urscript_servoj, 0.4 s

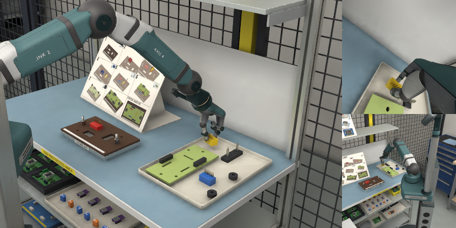R joints 59 60 74 12 -1, 428 -591 904, -4 4 -100, 53 -85 -5, 10, tips 16 29 124, 15 63 125, 7 44 68. Torso joints 718. Base. Camera -906 -447 1608, 91 -1 -42, 0 -100 1
servoj([1.0346, 1.0479, 1.2936, 0.2046, -0.0240])
rq_move(229)
set_thumb([0.016, 0.029, 0.124])
set_index([0.015, 0.063, 0.125])
set_middle([0.007, 0.044, 0.068])
set_torso([0.718])
set_base([0.000, 0.000, 0.0000])

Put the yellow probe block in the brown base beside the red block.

servoj([0.9845, 0.8631, 1.5442, 0.1360, -0.0279])
rq_move(255)
set_thumb([0.016, 0.039, 0.121])
set_index([0.017, 0.054, 0.122])
set_middle([0.007, 0.044, 0.064])
set_base([0.000, 0.000, -0.0001])
